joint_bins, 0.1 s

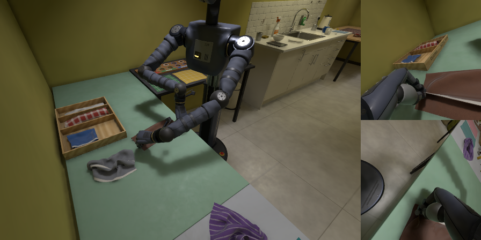R joints 53 17 -90 106 40 -79 17, 371 20 33, 3 -43 -90, 33 86 -39, 0, tips 10 53 122, 20 43 123, 3 56 129, -12 47 122, -28 49 109. L joints 55 9 -67 36 117 -48 -67, 628 -22 30, -10 -38 -92, -44 84 -30, 0, tips 14 -42 125, 20 -50 125, 5 -47 125, -13 -47 121, -28 -49 109. Torso joints 762. Base. Camera 1059 566 732, -63 -48 -61, -62 78 2

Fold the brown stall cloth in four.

128 128 128 128 128 128 128 0 128 128 128 128 128 128 128 128 128 128 128 128 128 128 128 128 129 128 130 128 129 129 0 128 128 128 128 128 128 128 128 128 128 128 128 128 128 128 128 128 128 128
